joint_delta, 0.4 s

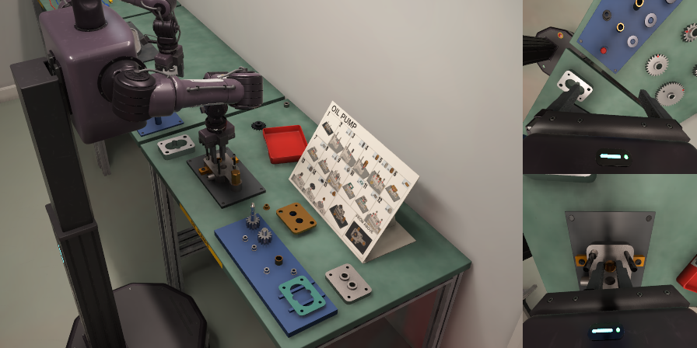R joints 77 2 -113 82 -65 -10 75, 393 43 33, 0 0 -100, 99 10 0, 22. L joints 115 78 -130 119 -74 -4 75, 370 354 171, 0 0 -100, 81 58 0, 110. Torso joints 895. Base. Camera -247 -1406 1256, 37 68 -63, 87 -49 0

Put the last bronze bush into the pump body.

R507504507511490503506509 B500500500
